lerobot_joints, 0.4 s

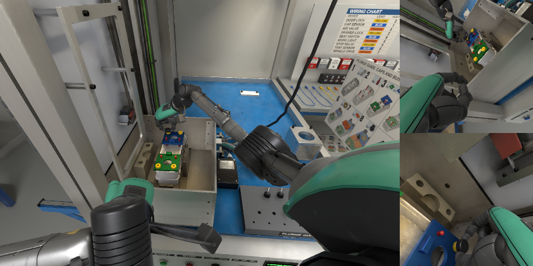R joints 56 27 -25 48 58 -63 -61, 676 -316 981, 21 -18 -96, 64 76 0, 11, tips 15 28 125, 16 62 125, 6 45 62, -11 43 56, -22 42 51. L joints 81 15 -91 130 34 -103 69, 319 -63 1072, 26 25 -93, -83 55 -9, 0, tips 33 -78 95, 29 -110 121, 5 -40 64, -10 -37 59, -22 -38 54. Torso joints 364. Base. Head -36 36. Camera 83 -51 1437, 65 -47 -60, -58 -81 2
{"right_j1.pos": 56.4, "right_j2.pos": 27.2, "right_j3.pos": -25.3, "right_j4.pos": 47.6, "right_j5.pos": 58.1, "right_j6.pos": -63.0, "right_j7.pos": -60.9, "right_grip.pos": 11, "right_thumb_x.pos": 14.5, "right_thumb_y.pos": 27.9, "right_thumb_z.pos": 124.5, "right_index_x.pos": 15.8, "right_index_y.pos": 62.4, "right_index_z.pos": 125.2, "right_middle_x.pos": 6.4, "right_middle_y.pos": 45.3, "right_middle_z.pos": 62.3, "right_ring_x.pos": -10.5, "right_ring_y.pos": 42.6, "right_ring_z.pos": 55.7, "right_little_x.pos": -22.0, "right_little_y.pos": 42.1, "right_little_z.pos": 51.1, "left_j1.pos": 80.6, "left_j2.pos": 14.9, "left_j3.pos": -90.9, "left_j4.pos": 130.4, "left_j5.pos": 33.7, "left_j6.pos": -103.4, "left_j7.pos": 68.5, "left_grip.pos": 0, "left_thumb_x.pos": 32.6, "left_thumb_y.pos": -77.6, "left_thumb_z.pos": 94.6, "left_index_x.pos": 28.7, "left_index_y.pos": -109.6, "left_index_z.pos": 121.3, "left_middle_x.pos": 5.4, "left_middle_y.pos": -40.3, "left_middle_z.pos": 64.3, "left_ring_x.pos": -9.7, "left_ring_y.pos": -37.4, "left_ring_z.pos": 58.9, "left_little_x.pos": -22.2, "left_little_y.pos": -37.8, "left_little_z.pos": 54.0, "t1.pos": 364.3, "forward.pos": 0.0, "left.pos": 0.0, "turn_left.pos": 0.0, "pan.pos": -35.6, "tilt.pos": 35.5}

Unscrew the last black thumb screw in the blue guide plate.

{"right_j1.pos": 52.4, "right_j2.pos": 26.1, "right_j3.pos": -26.0, "right_j4.pos": 57.3, "right_j5.pos": 33.7, "right_j6.pos": -62.0, "right_j7.pos": -8.5, "right_grip.pos": 14, "right_thumb_x.pos": 14.6, "right_thumb_y.pos": 26.9, "right_thumb_z.pos": 124.5, "right_index_x.pos": 15.9, "right_index_y.pos": 65.5, "right_index_z.pos": 125.3, "right_middle_x.pos": 6.4, "right_middle_y.pos": 45.4, "right_middle_z.pos": 62.3, "right_ring_x.pos": -10.7, "right_ring_y.pos": 42.9, "right_ring_z.pos": 55.3, "right_little_x.pos": -21.6, "right_little_y.pos": 41.9, "right_little_z.pos": 51.3, "left_j1.pos": 80.6, "left_j2.pos": 14.8, "left_j3.pos": -90.9, "left_j4.pos": 130.4, "left_j5.pos": 33.7, "left_j6.pos": -103.3, "left_j7.pos": 68.5, "left_grip.pos": 0, "left_thumb_x.pos": 32.8, "left_thumb_y.pos": -77.9, "left_thumb_z.pos": 95.0, "left_index_x.pos": 29.3, "left_index_y.pos": -109.0, "left_index_z.pos": 121.3, "left_middle_x.pos": 5.4, "left_middle_y.pos": -40.3, "left_middle_z.pos": 64.2, "left_ring_x.pos": -9.5, "left_ring_y.pos": -37.6, "left_ring_z.pos": 59.6, "left_little_x.pos": -22.1, "left_little_y.pos": -37.8, "left_little_z.pos": 54.0, "t1.pos": 364.3, "forward.pos": 0.0, "left.pos": 0.0, "turn_left.pos": 0.0, "pan.pos": -35.6, "tilt.pos": 35.5}
